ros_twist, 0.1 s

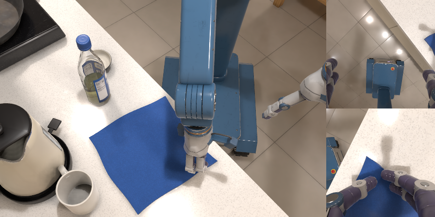R 674 -109 35, 10 17 -98, 97 -24 6, 12, tips 0 -14 144, 12 9 144, -12 21 146. L 619 87 188, 0 0 -100, 1 -100 0, 126, tips 0 75 145, 12 -74 147, -12 -74 147. Camera 967 -190 765, -50 -3 -86, -9 100 2

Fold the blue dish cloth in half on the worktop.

right_twist: {linear: {x: 0.000, y: 0.000, z: 0.000}, angular: {x: 0.00, y: 0.00, z: 0.00}}
right_gripper: {position: 0.035}
right_thumb: {thumb_x: 0.000, thumb_y: -0.023, thumb_z: -0.001}
right_index: {index_x: 0.000, index_y: 0.067, index_z: 0.008}
right_middle: {middle_x: 0.000, middle_y: 0.000, middle_z: 0.000}
left_twist: {linear: {x: 0.000, y: 0.000, z: 0.000}, angular: {x: 0.00, y: 0.00, z: 0.00}}
left_gripper: {position: 0.126}
left_thumb: {thumb_x: 0.000, thumb_y: 0.000, thumb_z: 0.000}
left_index: {index_x: 0.000, index_y: 0.000, index_z: 0.000}
left_middle: {middle_x: 0.000, middle_y: 0.000, middle_z: 0.000}
